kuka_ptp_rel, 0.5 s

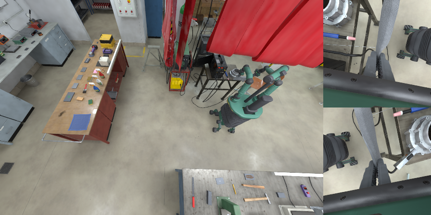R joints 70 5 80 95 5 72 -83, 462 -115 300, 18 19 -96, 98 0 19, 7. L joints 44 2 53 94 8 72 -85, 463 104 301, 18 -20 -96, -98 1 -19, 7. Torso joints 531. Base. Camera -1062 1454 1745, 48 1 -88, 5 -100 2

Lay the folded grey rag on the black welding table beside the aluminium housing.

R: PTP_REL {A1 -0.44, A2 0.39, A3 -0.13, A4 -0.08, A5 -0.45, A6 -0.03, A7 0.36}
R: GRIP(5.4)
L: PTP_REL {A1 -0.09, A2 0.19, A3 0.05, A4 -0.10, A5 -0.19, A6 -0.01, A7 0.16}
L: GRIP(5.3)
SET_base({forward 16.3, left -16.1, turn_left 0.95})
